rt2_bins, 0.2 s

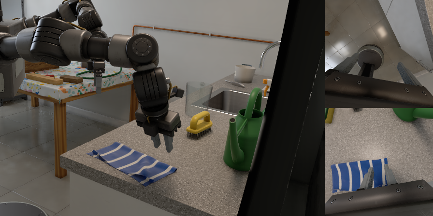R 579 -653 86, 33 28 -90, 65 -76 0, 30. L 452 -70 99, 0 0 -100, 0 -100 0, 110. Camera 324 -1377 437, 30 90 -30, 95 -29 9

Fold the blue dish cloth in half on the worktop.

0 127 128 128 128 129 125 185 128 128 128 128 128 128 0
